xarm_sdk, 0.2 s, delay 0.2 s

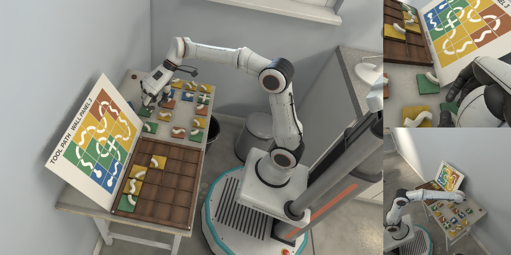R 668 11 52, 1 7 -100, 46 89 6, 6, tips 24 47 154, 25 87 157, 9 61 105, -14 58 94, -30 56 85. Base. Camera 312 756 930, 14 -62 -77, -93 -35 11
arm.set_servo_cartesian([667.8, 10.6, 51.8, 176.3, -1.3, 152.7])
arm.set_gripper_position(39)
arm.move_thumb(24.4, 46.7, 154.4)
arm.move_index(25.4, 87.0, 156.9)
arm.move_middle(8.7, 61.3, 105.4)
arm.move_ring(-13.9, 57.6, 93.5)
arm.move_little(-30.0, 55.8, 84.6)
base.move(0.0, 0.0, 0.0)

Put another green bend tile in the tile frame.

arm.set_servo_cartesian([713.4, 3.8, 36.8, 176.3, -0.2, 143.2])
arm.set_gripper_position(40)
arm.move_thumb(24.2, 46.4, 154.4)
arm.move_index(25.2, 87.2, 156.7)
arm.move_middle(8.6, 61.5, 105.8)
arm.move_ring(-13.9, 57.8, 93.5)
arm.move_little(-30.4, 55.4, 83.8)
base.move(0.2, 0.0, 0.0)
